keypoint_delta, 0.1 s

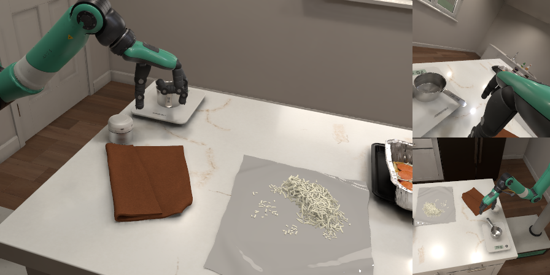R -73 435 858, 14 99 2, 98 -14 11, 64, tips 21 -6 154, 21 102 155, 9 54 93. Camera 544, 4 53 85, 100 -7 0

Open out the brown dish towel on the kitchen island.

R502506447500498497491502502t500496499i500488500m500500500
